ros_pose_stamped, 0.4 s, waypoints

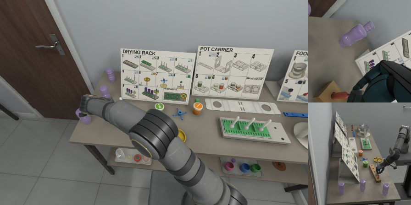R 429 409 95, 2 -21 -98, 100 8 0, 3, tips 13 26 104, 14 46 106, 5 37 55. Base. Head 5 50. Camera 16 167 681, 64 5 -77, 9 -100 0
pose: {position: {x: 0.4285, y: 0.4086, z: 0.0955}, orientation: {x: 0.674, y: 0.732, z: -0.070, w: 0.077}}
gripper: {position: 0.0026}
thumb: {thumb_x: 0.0129, thumb_y: 0.0264, thumb_z: 0.1044}
index: {index_x: 0.0135, index_y: 0.0464, index_z: 0.1056}
middle: {middle_x: 0.0053, middle_y: 0.0367, middle_z: 0.0553}
base: {forward: 0.0000, left: 0.0000, turn_left: 0.000}
head: {pan: 0.087, tilt: 0.873}

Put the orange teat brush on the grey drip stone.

pose: {position: {x: 0.4281, y: 0.4087, z: 0.1047}, orientation: {x: 0.674, y: 0.732, z: -0.070, w: 0.077}}
gripper: {position: 0.0000}
thumb: {thumb_x: 0.0138, thumb_y: 0.0342, thumb_z: 0.1021}
index: {index_x: 0.0145, index_y: 0.0384, index_z: 0.1036}
middle: {middle_x: 0.0054, middle_y: 0.0377, middle_z: 0.0543}
base: {forward: 0.0002, left: 0.0001, turn_left: 0.001}
head: {pan: 0.087, tilt: 0.874}
